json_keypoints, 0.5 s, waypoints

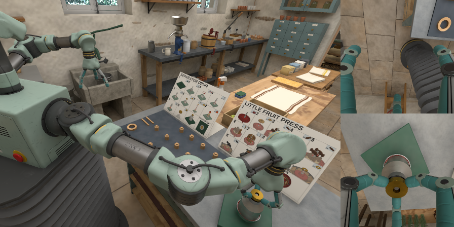R 120 -804 997, 0 0 -100, 35 -94 0, 33, tips 0 -26 132, 21 12 132, -22 11 132. L 496 90 1125, 0 0 -100, 0 -100 0, 142, tips 0 82 147, 71 -41 147, -71 -41 147. Base. Camera -293 -593 1550, 81 22 -55, 28 -96 4
{"right": {"points": [119.7, -804.4, 1116.7, 110.4, -778.9, 996.8, 129.4, -828.8, 996.6], "thumb": [0.0, -25.6, 132.1], "index": [20.8, 12.1, 132.2], "middle": [-21.7, 11.1, 132.4]}, "left": {"points": [496.3, 90.1, 1245.1, 496.2, 9.2, 1125.0, 496.0, 171.3, 1125.3], "thumb": [0.0, 82.0, 146.6], "index": [71.1, -41.0, 146.5], "middle": [-71.1, -41.0, 146.5]}, "base": [0.0, 0.0, 0.000]}

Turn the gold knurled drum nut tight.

{"right": {"points": [119.7, -804.4, 1116.9, 89.1, -802.6, 997.1, 148.8, -804.3, 996.7], "thumb": [0.0, -28.6, 132.1], "index": [23.8, 13.1, 132.2], "middle": [-24.7, 13.1, 132.4]}, "left": {"points": [496.2, 89.8, 1245.0, 496.2, 9.0, 1124.9, 496.0, 171.1, 1125.2]}, "base": [-0.1, -0.1, 0.000]}
